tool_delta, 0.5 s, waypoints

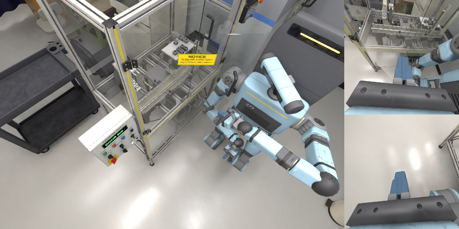R 459 1503 416, -51 73 -46, -67 -1 74, 0. L 309 980 530, -57 42 71, 78 0 63, 0. Camera 2255, 2 88 47, 100 -2 0

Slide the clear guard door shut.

R500500500 L525539557491496504500
